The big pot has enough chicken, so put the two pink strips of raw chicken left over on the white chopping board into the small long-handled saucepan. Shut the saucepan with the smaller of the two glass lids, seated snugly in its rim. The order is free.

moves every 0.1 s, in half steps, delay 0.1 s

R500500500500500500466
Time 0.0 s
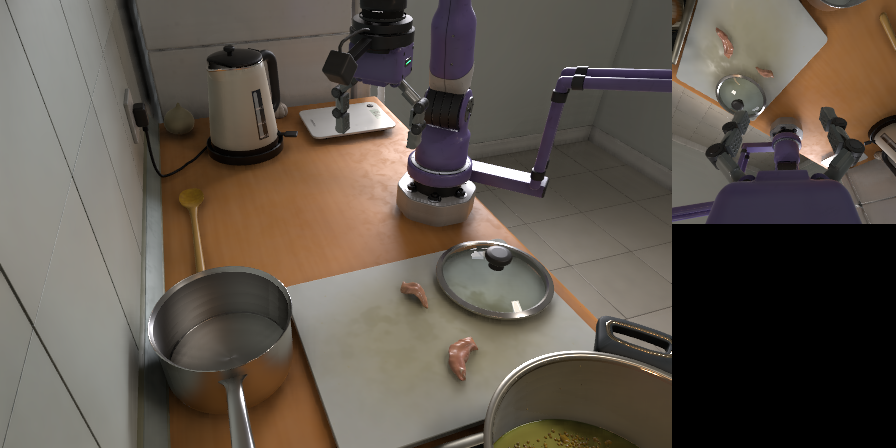C536 R512566385500600500412500547082

R506512494
R517530483500498500500
R527550471500496500500
R533562461500496500500
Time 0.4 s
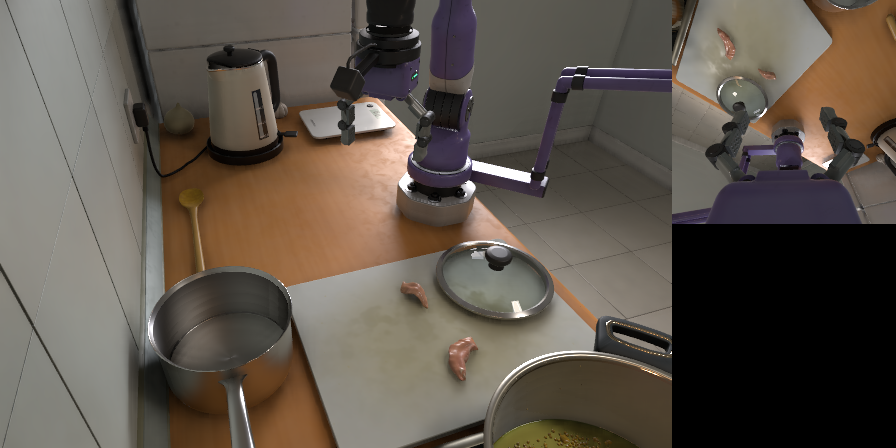C536 R515573382500600500411500546076

R540570451500496500500
R546576448498496500500
R548580448498496500500
R546578450
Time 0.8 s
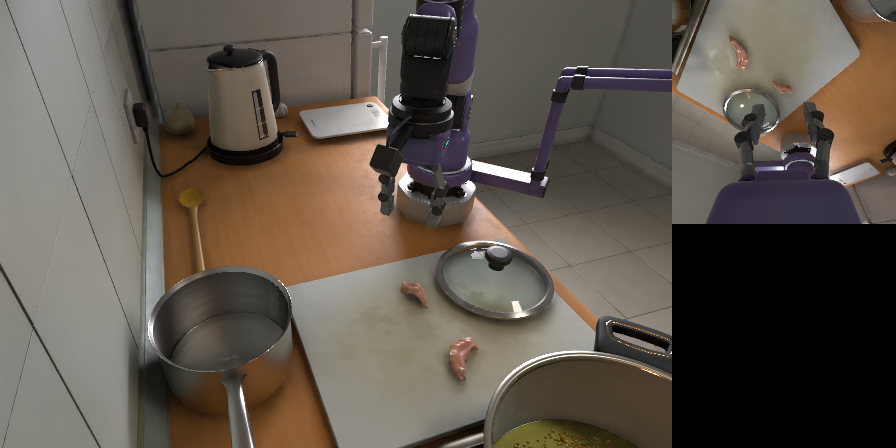C536 R525589371499600501410499543048

R544576453
R544576453
R542570457
R537558463
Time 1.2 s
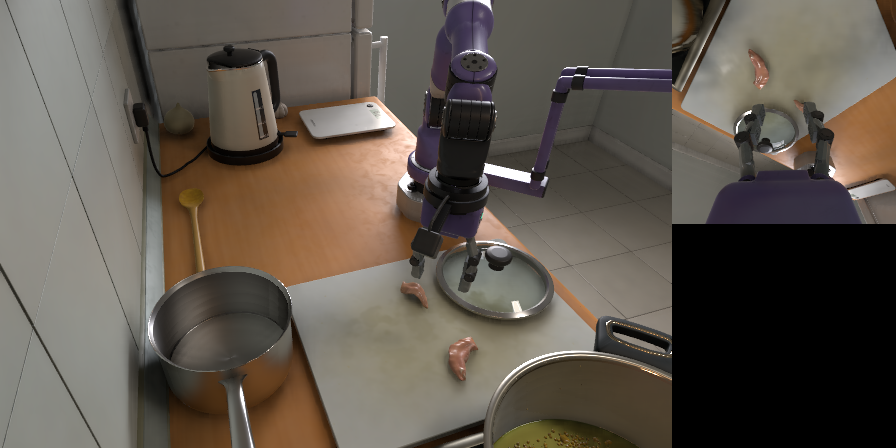C536 R534606361499600501410499543048

R531546471
R523536475
R515522482
hold
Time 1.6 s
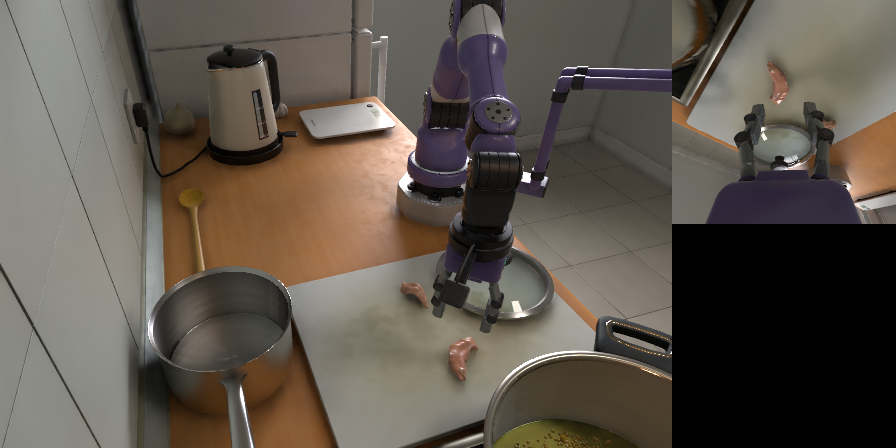C536 R540614356500600500410499543048

hold
hold
R500500498500502500500
hold
hold
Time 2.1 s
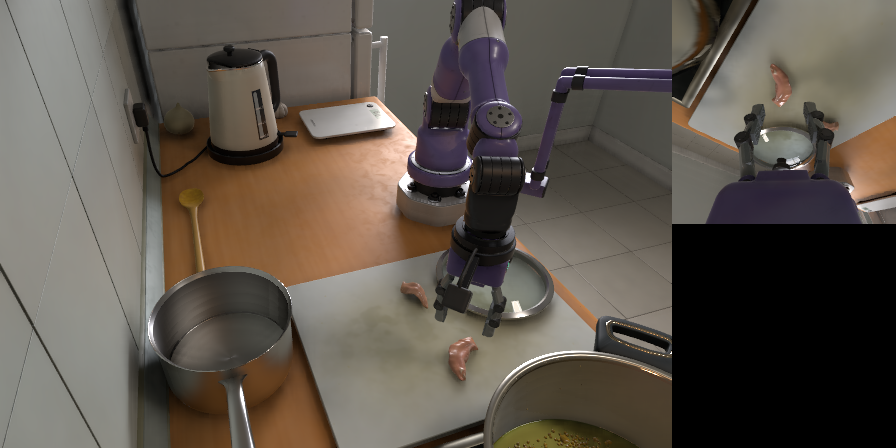C536 R540614355500600500410500544048

R500504500
R500524500
R502544500
R500552500
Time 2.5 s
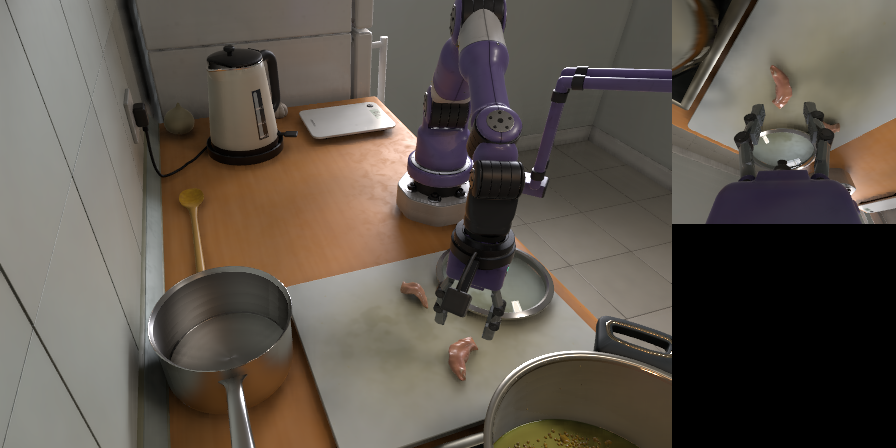C536 R540618355500600500410500544048

R498550498
R498538498
R500524498
R500512500
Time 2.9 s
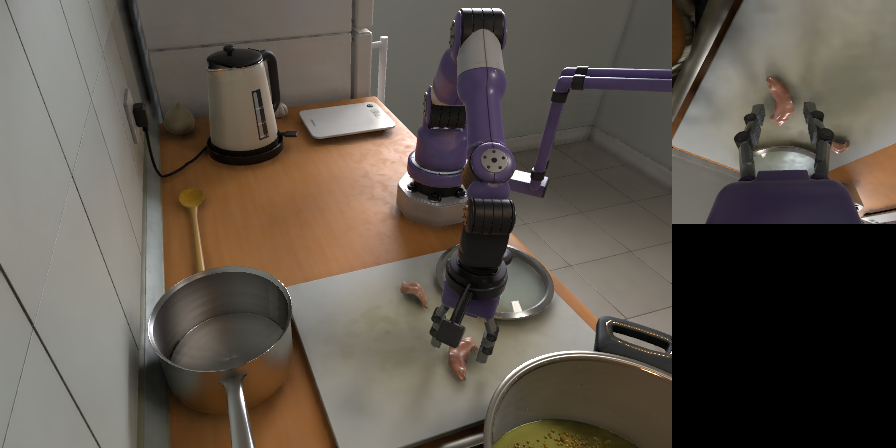C536 R540627355500600500410500544048

hold
hold
hold
R500500500500500500461
hold
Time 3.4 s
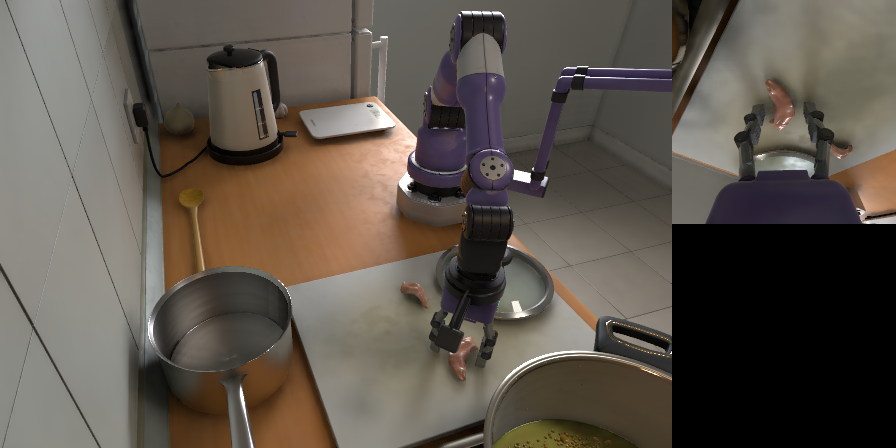C536 R540628355500600500410500544048

hold
hold
hold
hold
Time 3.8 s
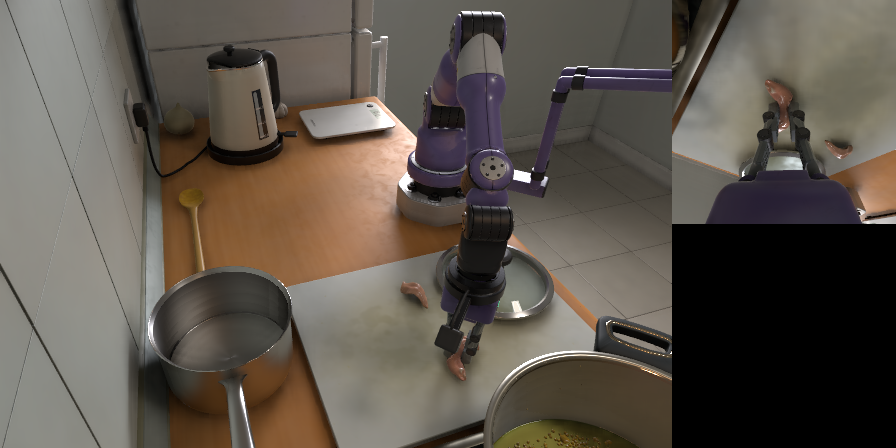C536 R540628355500600500410500544010

R500498500
R500484498
R498470498500498500500
R492456500
R486446500
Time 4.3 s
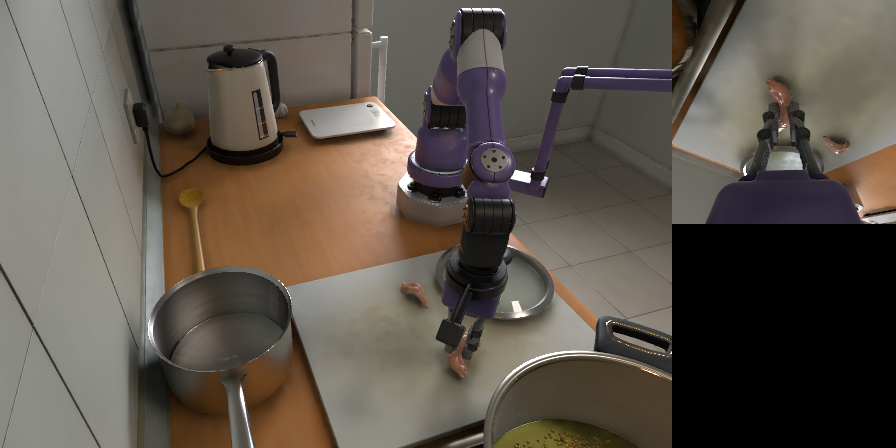C536 R539624355500600500410500543010

R478444501
R474452501500502500500
R482472501
R494492500500502500500
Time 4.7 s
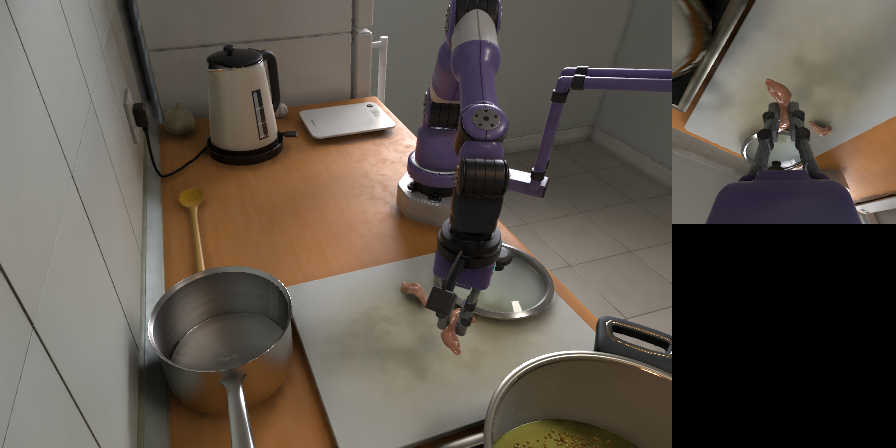C536 R535612355500600500410500544010

hold
R500500500
R496496502
R474480503498500500500
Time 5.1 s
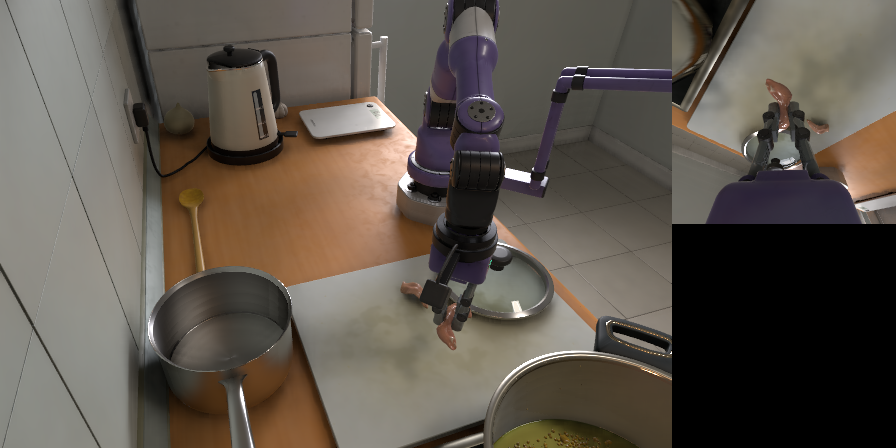C536 R534612355500600500410500544010

R448462504494498502500
R426452503492498504500
R412452503492498504500
R402460509492498506500
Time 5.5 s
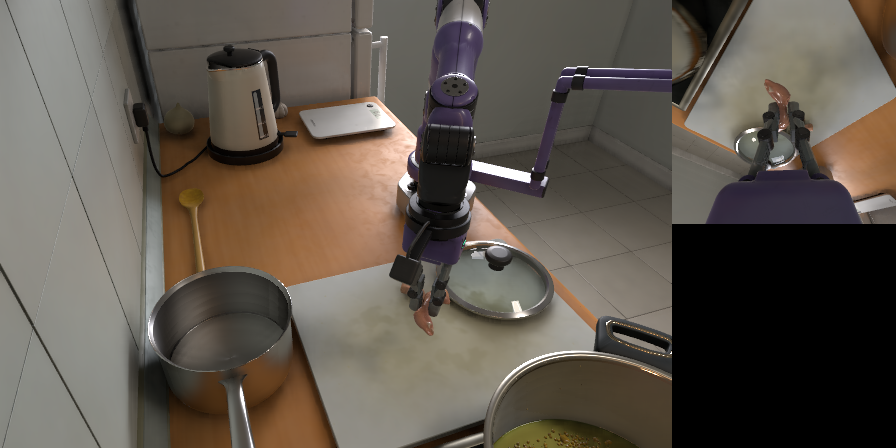C536 R524605356499600496410501544010

R396470512492500508500
R394486512492500508500
R394498510492500510500
R396502510492498512500
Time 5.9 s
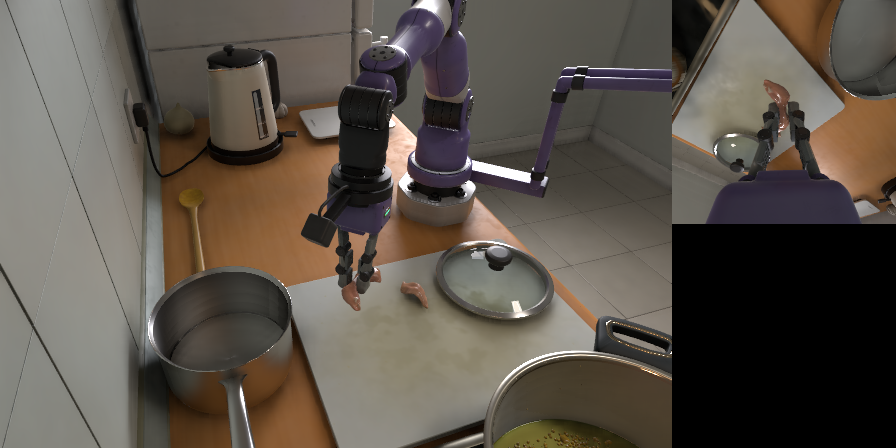C536 R499598358494599488410500543010

R396504510494498512500
R394506508496496512500
R392510508496496512500
R402532509500496508500
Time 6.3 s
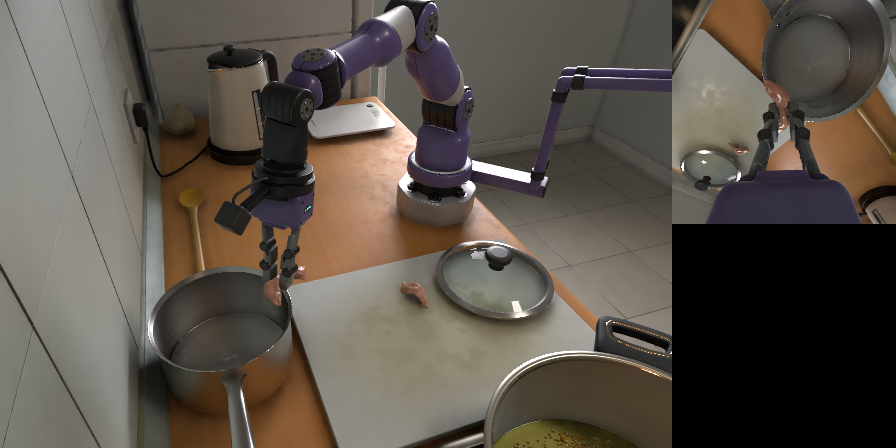C536 R475599361487598484409495541010

R422558507504496504500
R454580504506498498500
R482594501508500494500
R496586498508500494500
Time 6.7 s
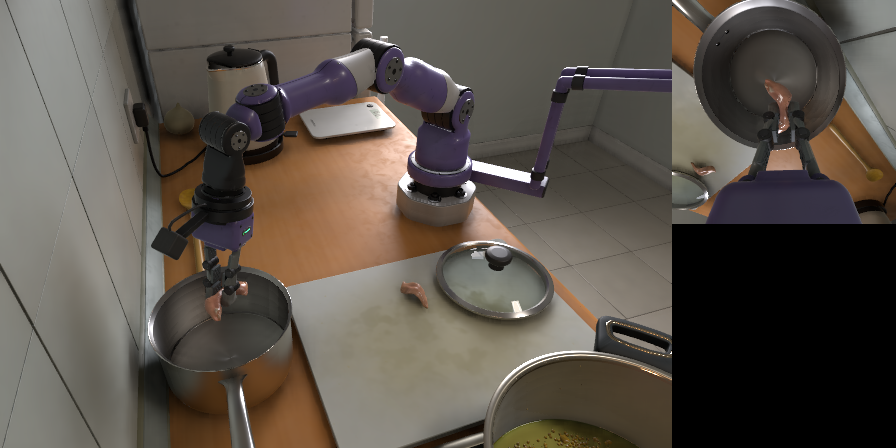C536 R461613362488598487408494539010

R502570498506500494500
R502552500504500496500
R500536500504500498500
R500518500502500498500
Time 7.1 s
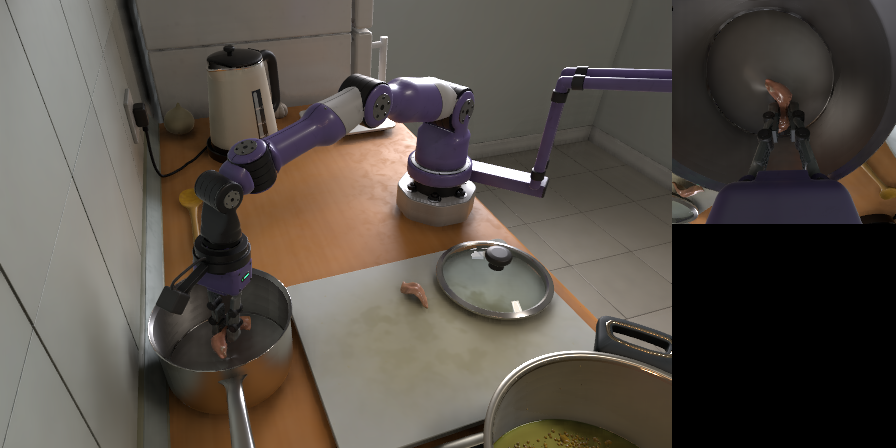C536 R461627362492599492408496538010

R500506500
R500500500
hold
R500500500500500500532
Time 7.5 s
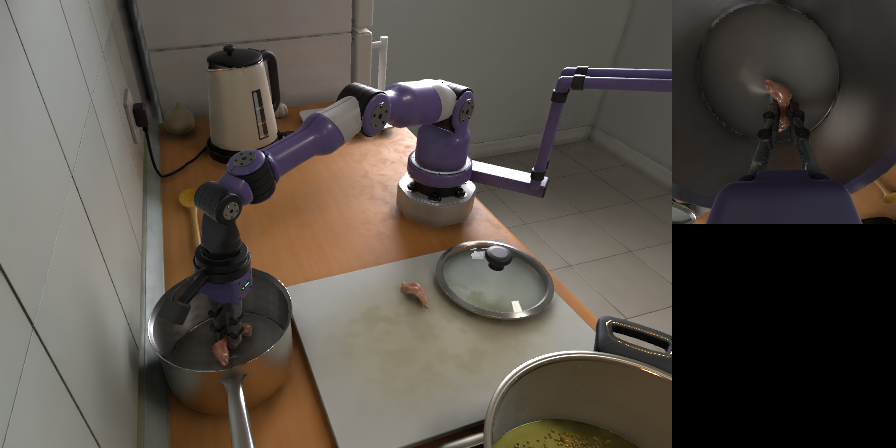C536 R461628362492599492408496538010

hold
hold
hold
hold
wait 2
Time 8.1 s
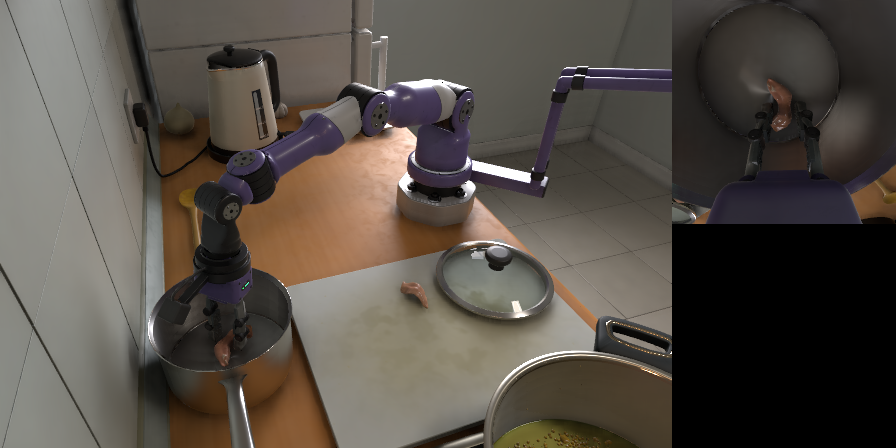C536 R461628362492599492408496538037

hold
R500496500
R502474500498496504500
R504450500496492506500
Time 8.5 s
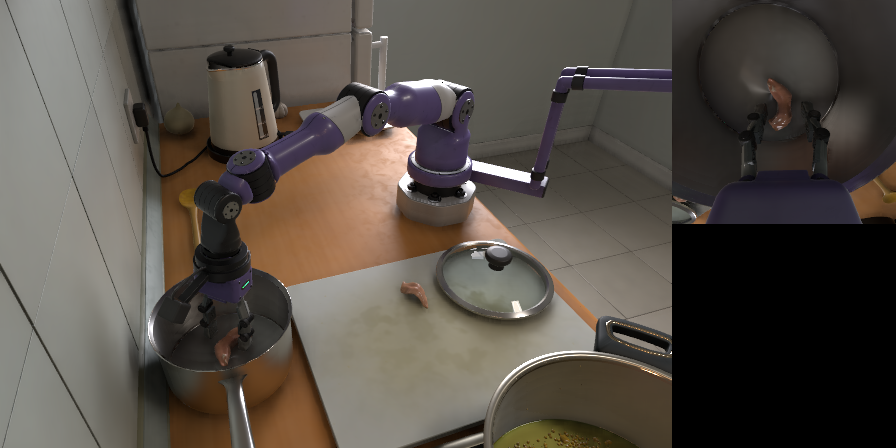C536 R461627362492599492408496538042

R506428504494488508500
R508414508494486510500
R522408513494482510500
R543412516496478508500
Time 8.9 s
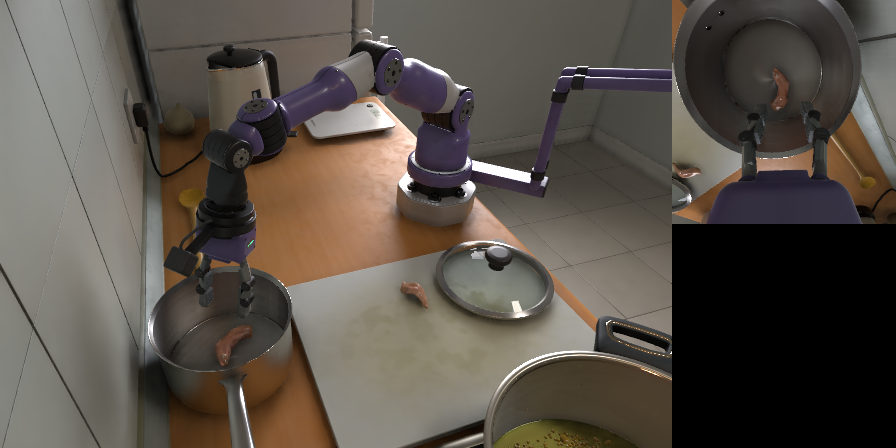C536 R464608364486598485404490527042

R573442523502474502500
R597474531508470496500
R607494534512468494500
R607504534512468494500
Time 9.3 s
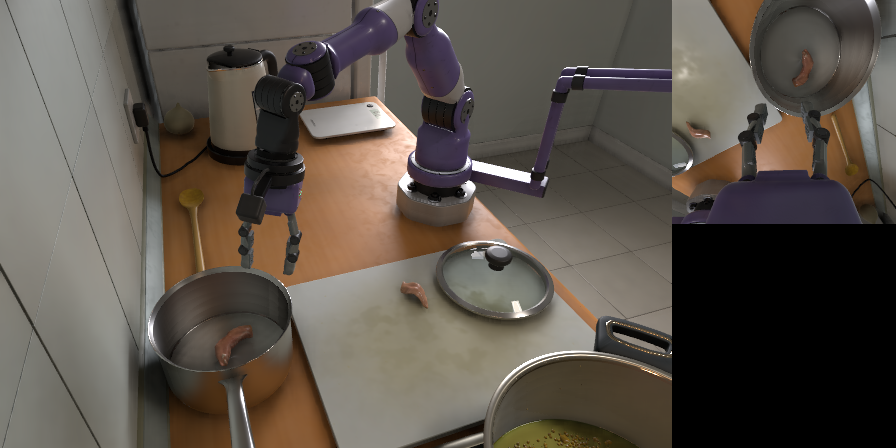C536 R483600370488598486401489506042

R603512534512466494500
R601516534512466492500
R597520531510464492500
R593526527510464494500
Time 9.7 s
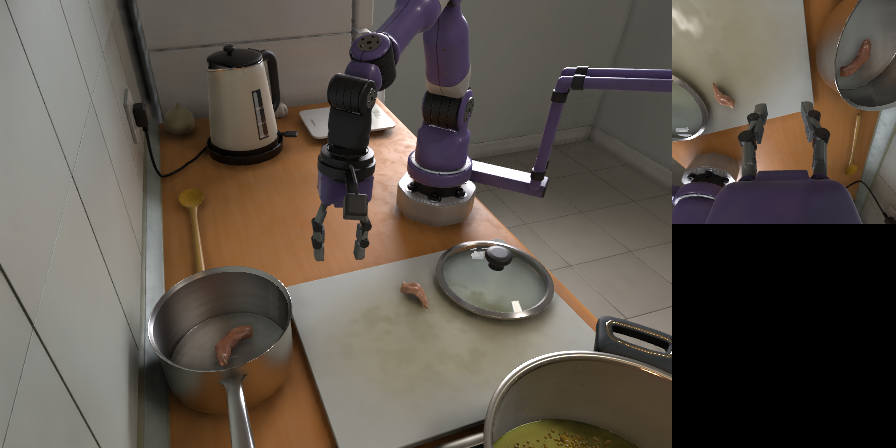C536 R505603377494599491402492480042

R587534525510464494500
R577536523510466494500
R565536520510468494500
R555534518508472496500
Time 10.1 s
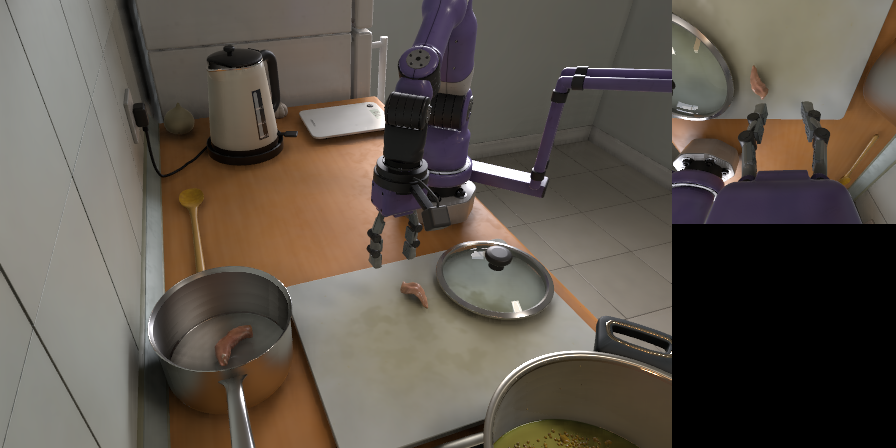C536 R522610382498600497411497455042

R542526513504480496500
R528518509504486496500
R516510505502492498500
hold
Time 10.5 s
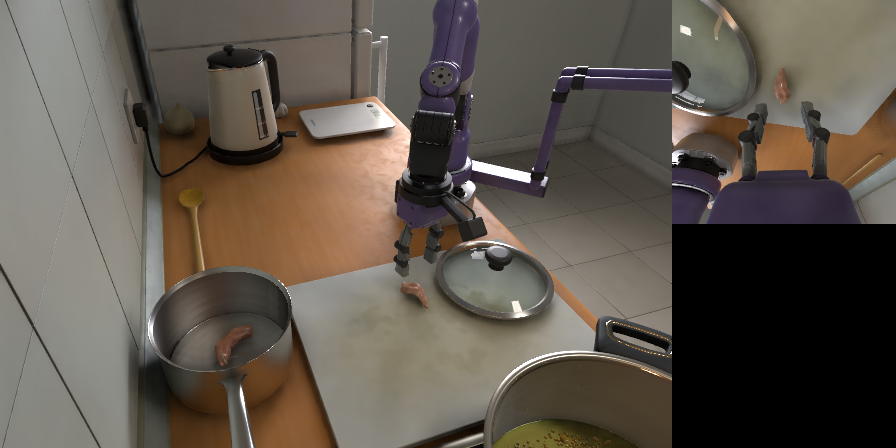C536 R529615384500600500417500445042

hold
hold
hold
R498522500
R498544502500498500500
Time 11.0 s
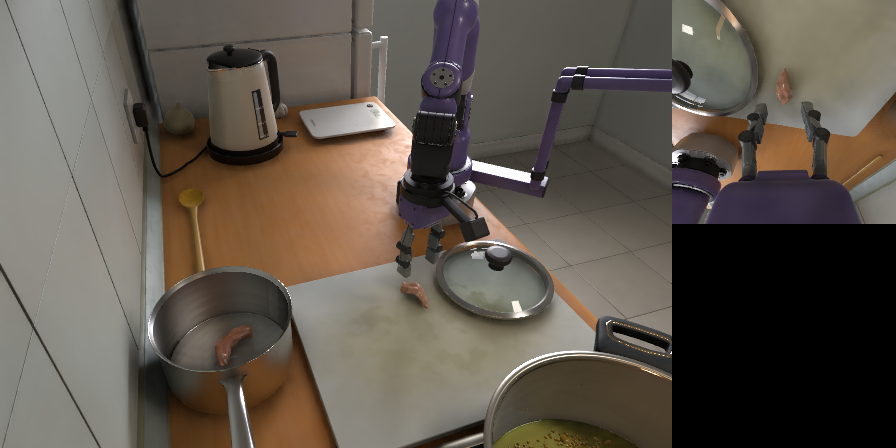C536 R529616384500600500417500445042

R498550502
R498546500
R500536502
R502524502
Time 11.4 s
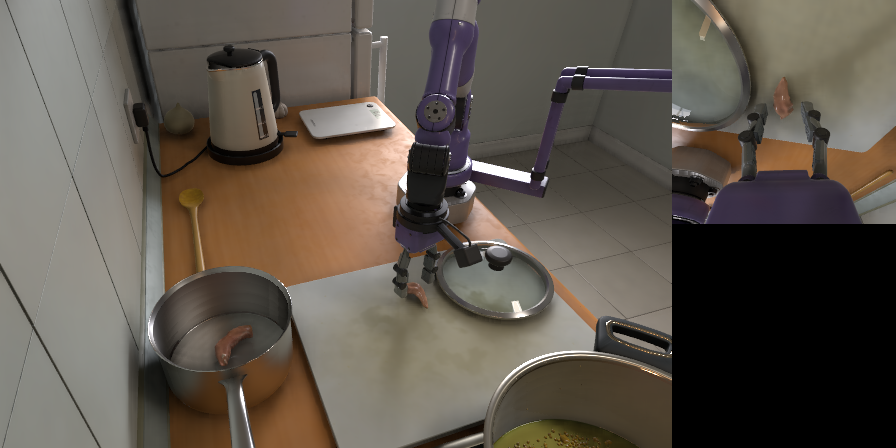C536 R529627384500600500417500444042

R502512502
R500504500500498500500
R500500500
hold
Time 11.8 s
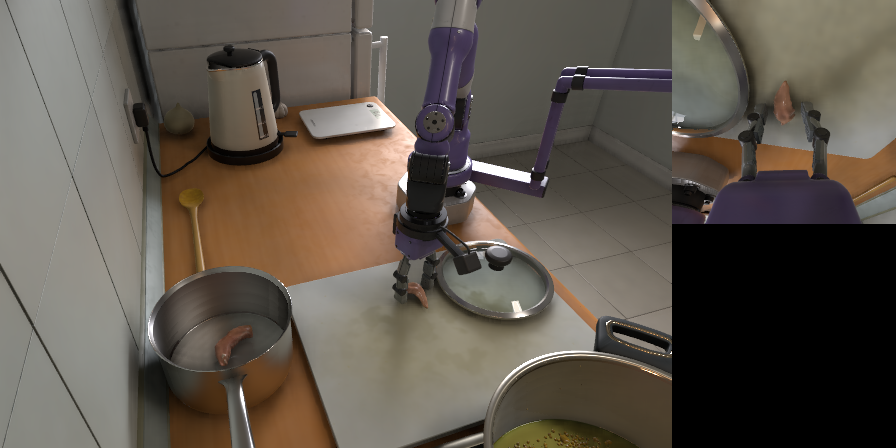C536 R529628385500600500418500443042

R500500500500500500467
hold
hold
hold
hold
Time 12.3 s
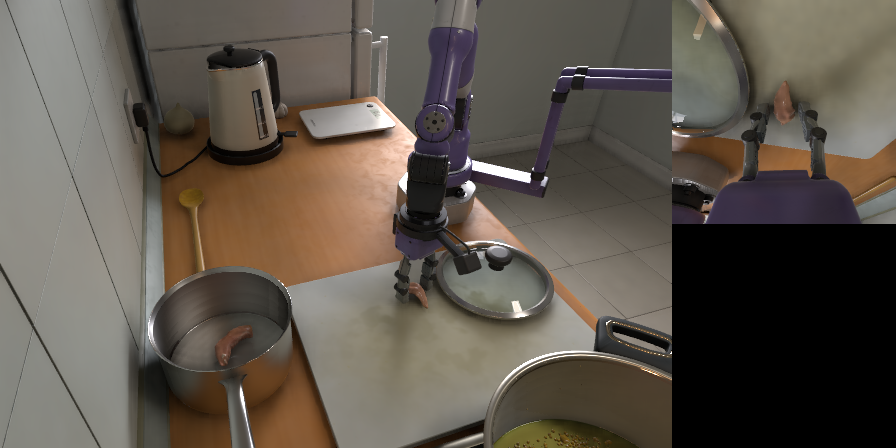C536 R529628385500600500418500443017

hold
R500496500500502500500
R500484500500506500500
R498468498500510500500
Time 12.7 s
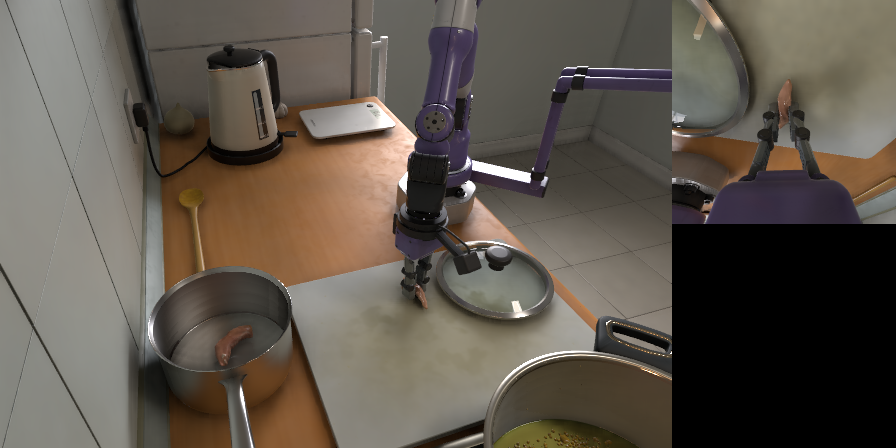C536 R529627385500600500417500444010

R492452494500516500500
R486444488500520500500
R482448485500522500500
R482458487500520500500
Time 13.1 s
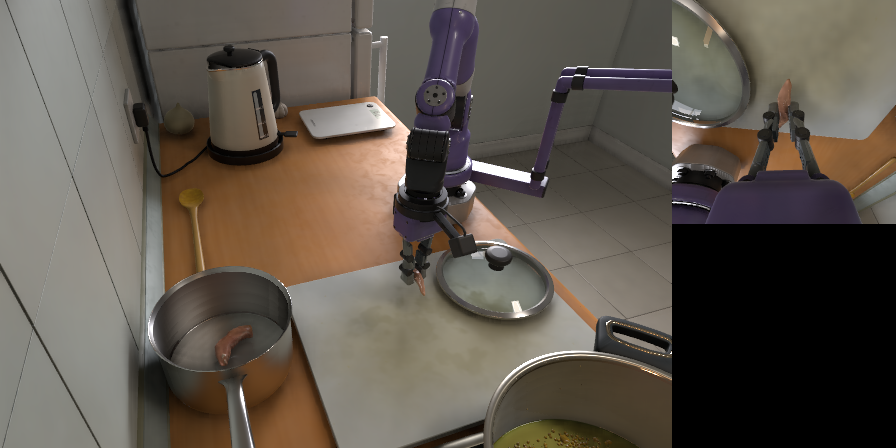C536 R527617383500600499410500455010

R488476492
R496494498502504500500
hold
R500500500500500500500
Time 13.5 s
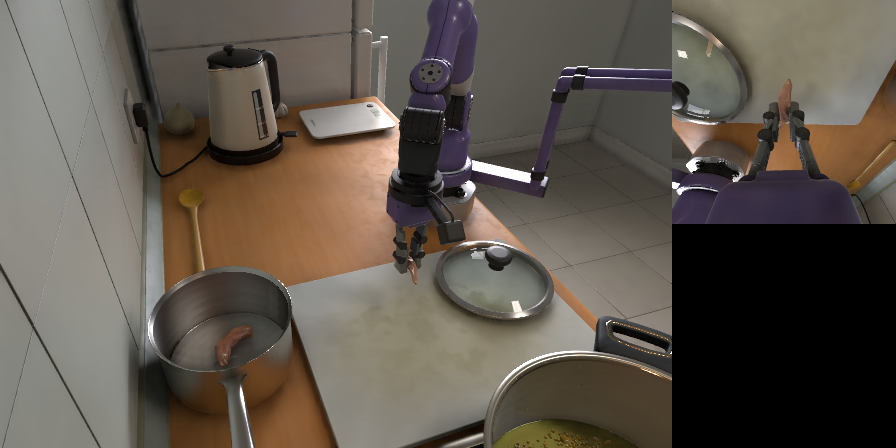C536 R525612382500600500407500462010

R496496498
R478482489496506502500
R459466481494514504500
R443456472490518504500
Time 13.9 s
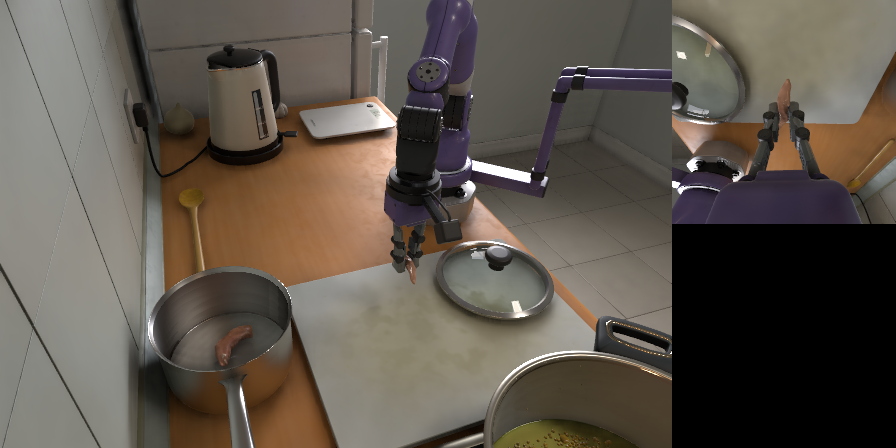C536 R521610380499600498406499465010

R431454468490520504500
R421462463490522506500
R415472461488522508500
R411484461488520508500
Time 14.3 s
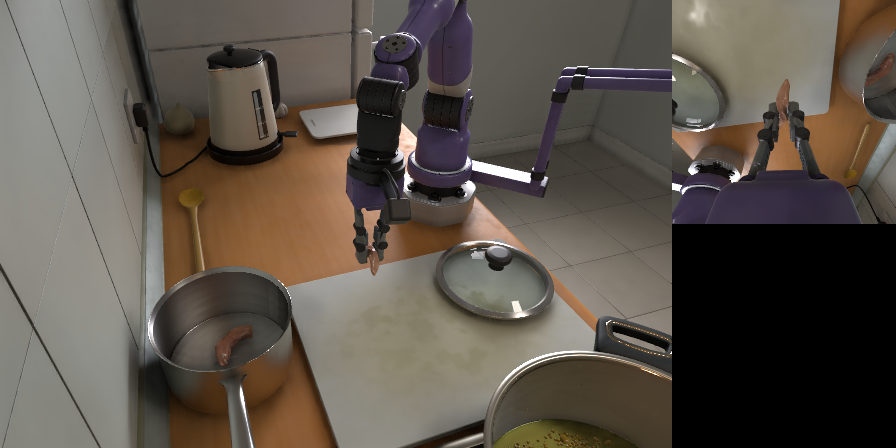C536 R506600373495599491402494481009

R407494461488518508500
R407500459490518508500
R407504457490516510500
R410510455488514510500
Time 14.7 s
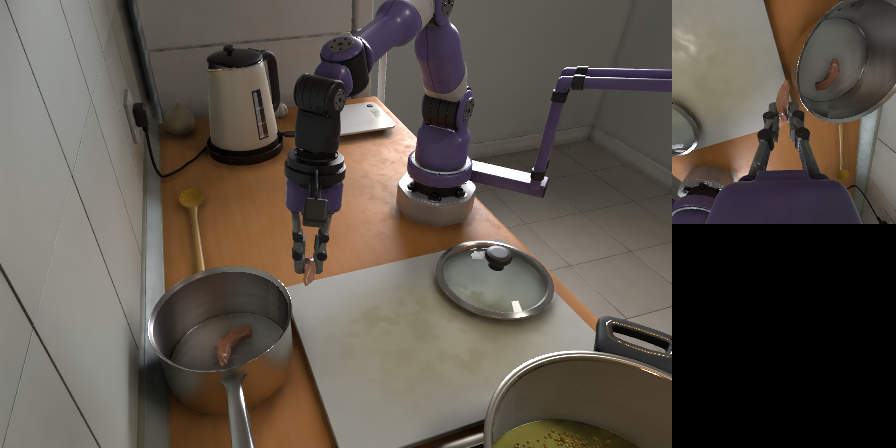C536 R485599364489598484401488495009

R413518457488514510500
R431544466496510504500
R453572476504506498500
R476588487506504494500
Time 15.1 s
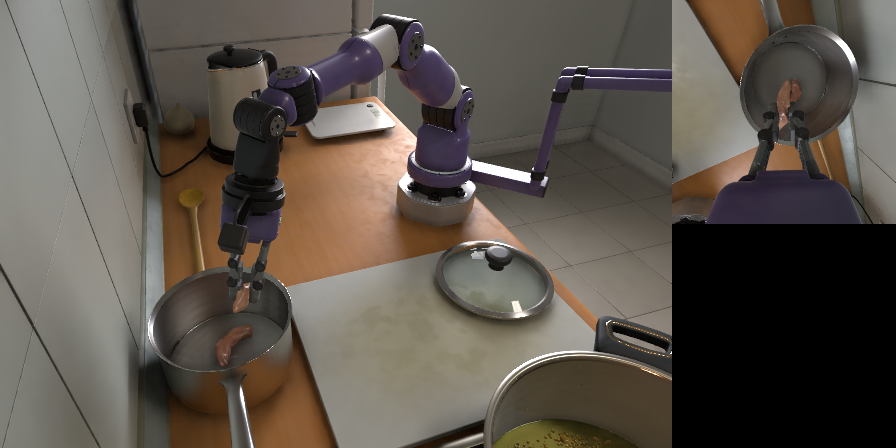C536 R469606356485597482401485504009

R492592496506502494500
R496580498506500494500
R496562500506500494500
R498544500504500496500
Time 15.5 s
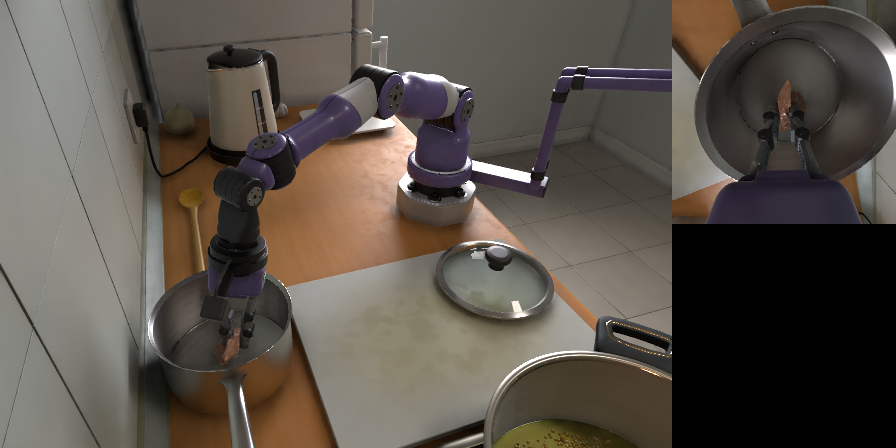C536 R466624355490599487401490505009

R500530500504500498500
R500516500
hold
hold
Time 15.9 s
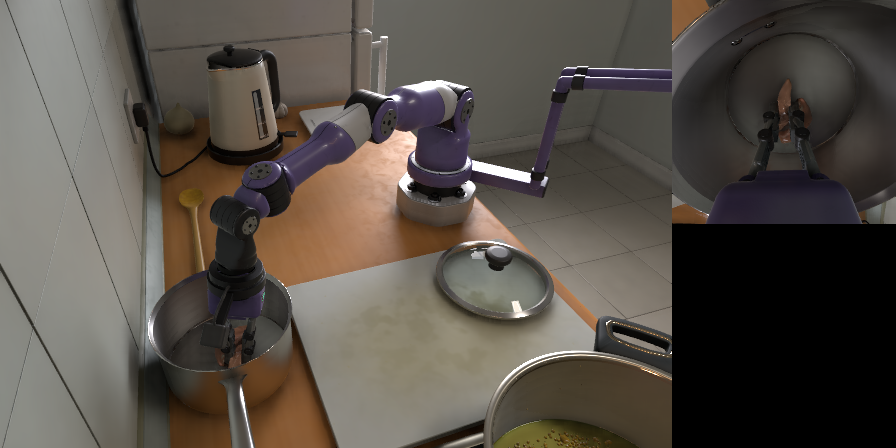C536 R466629355491599490400491505009

R500502500500500500540
R500502500500500500540
R500502500500500500540
R500502500500500500540
R500502500500500500540
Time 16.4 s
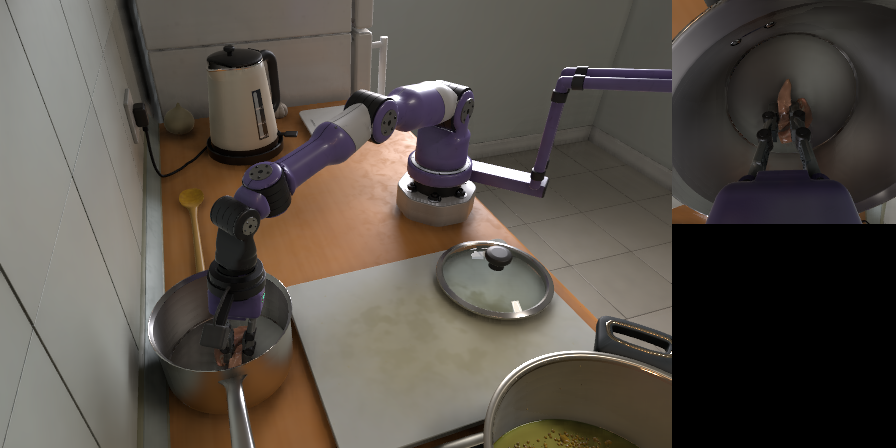C536 R466629355491599490401491505016

R502502500500500500531
R500500500
hold
hold
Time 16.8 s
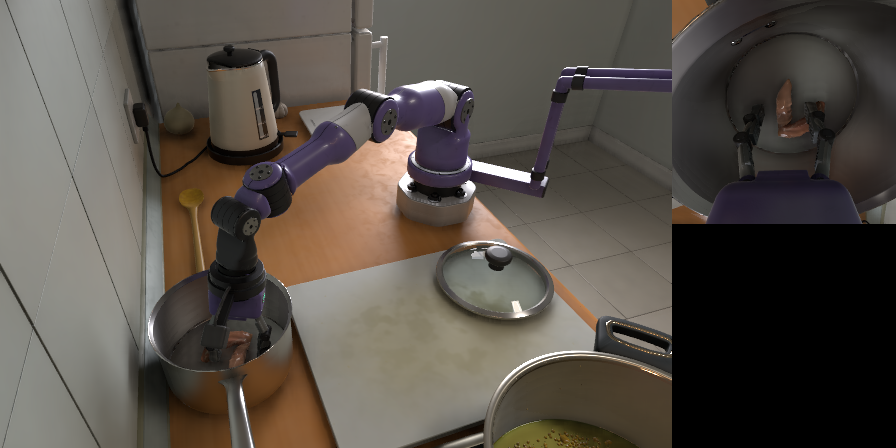C536 R466630355491599490401491505056

hold
R500496500
R502474500496504502500
R504446500494508504500
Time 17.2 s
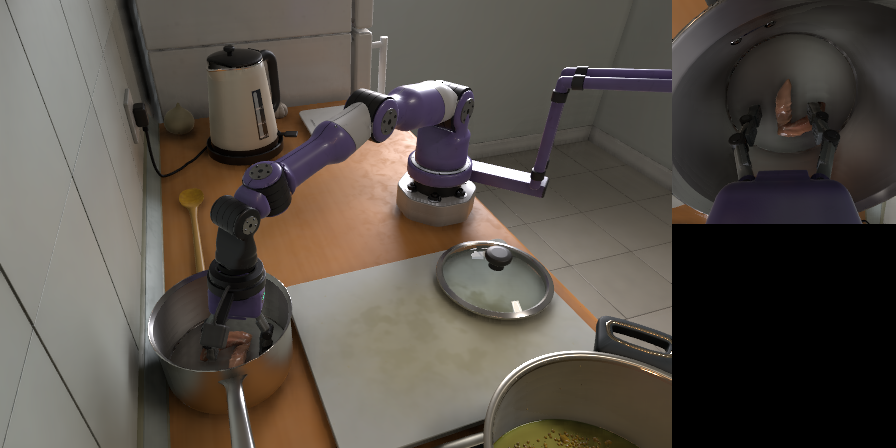C536 R466627355490599488401491506056

R504420502492510504500
R508406506490512506500
R522404513488514506500
R539414517488512504500
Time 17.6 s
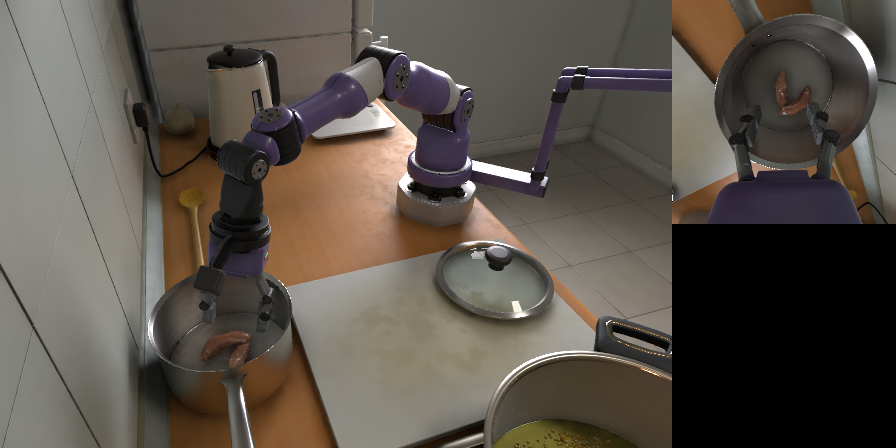C536 R469608357484597482402487516056

R565440524490510500500
R587468533
R597486537498502496500
R599496539498500494500
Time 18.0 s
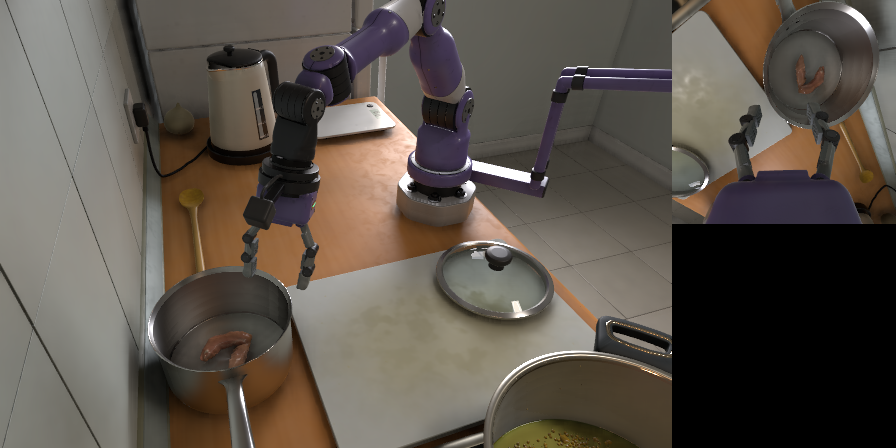C536 R486599363483596477403488521056

R601500538498498494500
R603500536500496494500
R603500536500492494500
R601500538500490494500
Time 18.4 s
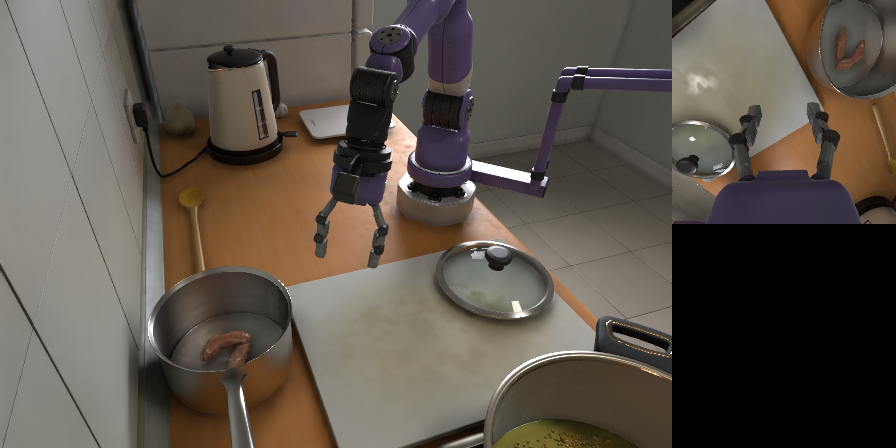C536 R508599372487596475402491519056

R601500538500488494500
R601502538500486494500
R601506540500482492500
R601508540500478492500
